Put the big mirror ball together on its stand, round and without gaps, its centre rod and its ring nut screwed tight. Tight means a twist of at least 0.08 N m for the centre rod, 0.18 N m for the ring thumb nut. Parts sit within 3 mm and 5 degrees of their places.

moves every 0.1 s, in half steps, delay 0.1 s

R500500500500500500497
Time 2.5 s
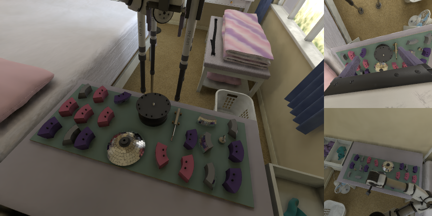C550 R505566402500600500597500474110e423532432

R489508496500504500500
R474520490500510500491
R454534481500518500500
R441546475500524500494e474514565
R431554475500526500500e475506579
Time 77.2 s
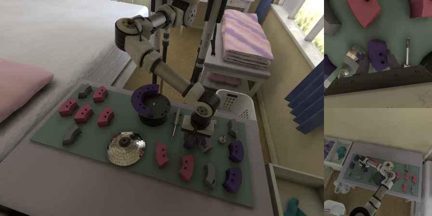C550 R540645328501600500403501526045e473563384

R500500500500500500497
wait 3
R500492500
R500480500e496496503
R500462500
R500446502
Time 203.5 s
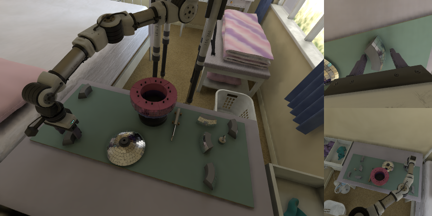C550 R413646330500600500403500526067e451570410

R500504500500500500497
R500502500
R500500500500500500497
hold
R500500500500500500497
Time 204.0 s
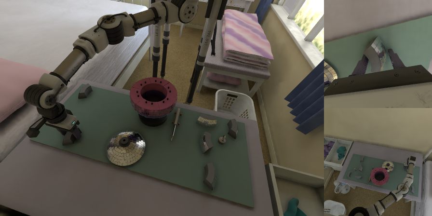C550 R413648330500600500403500526058e452570410

hold
R500500500500500500497
hold
R500500500500500500497
R500500500
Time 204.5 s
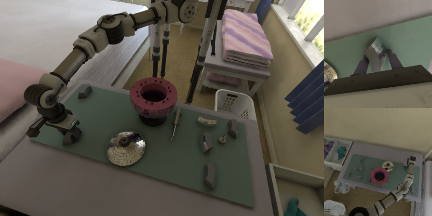C550 R413648330500600499403500526052e451570410

R500500500500500500497
hold
R500500500500500500497
hold
R500500500500500500497
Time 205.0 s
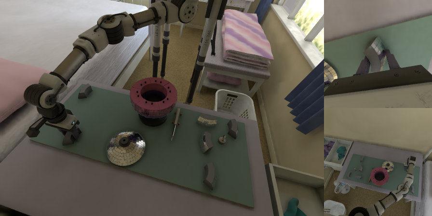C550 R413648330500600500403500526043e451570410

hold
R500500500500500500497
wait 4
R500494500
R500484500
R500468500
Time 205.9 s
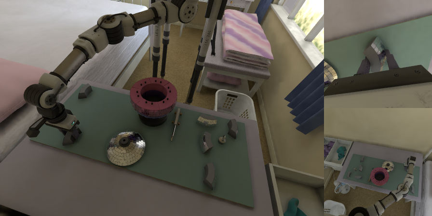C550 R413647330500600500403500526040e451570410

R500452502
R507434503
R515420504500496500500
R534420507500484500500
R551428512500472500500
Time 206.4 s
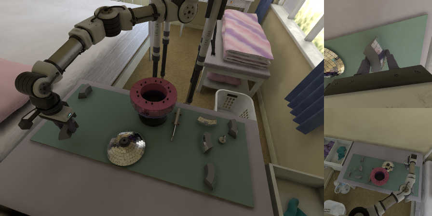C550 R414634330500600499403500525040e449563414

R567436515500464500500
R576440518502464498500
R582442517502464498500
R584444517502464498500
R584444519500462500500
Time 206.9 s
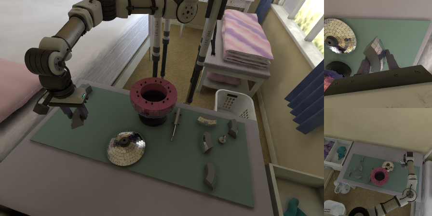C550 R431618334500600500400500497040e444552423

R584444517500462500500e495474521
R584446517500464498500
R583448515502464498500
R580456517502462498500
R578466520502462498500
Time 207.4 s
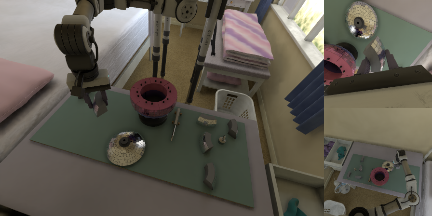C550 R452604338500600499406500466040e443544429

R576478520500462498500
R576488520500462498500
R578494518500462500500
R576500518500466500500
R559512517500478498500
